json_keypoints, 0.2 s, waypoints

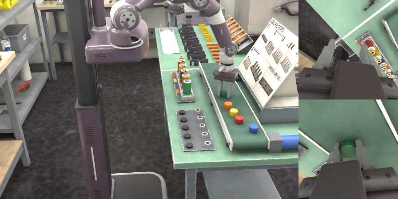R 492 -105 931, -1 -1 -100, 86 -51 -1, 33. L 321 410 1111, 1 1 -100, 64 -77 0, 57. Base. Camera 112 -1519 1683, 2 88 -47, 100 -4 -4
{"right": {"points": [493.4, -104.7, 1051.4, 469.0, -91.7, 931.7, 514.7, -119.0, 931.2]}, "left": {"points": [320.7, 408.7, 1231.0, 345.8, 380.1, 1110.9, 296.8, 439.0, 1111.1]}, "base": [0.0, 0.0, 0.000]}

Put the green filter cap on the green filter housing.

{"right": {"points": [493.2, -105.1, 1050.8, 483.9, -99.5, 930.9, 501.1, -109.8, 930.7]}, "left": {"points": [320.5, 408.8, 1230.9, 345.9, 380.3, 1110.8, 296.8, 439.2, 1111.0]}, "base": [-0.3, 0.0, 0.000]}
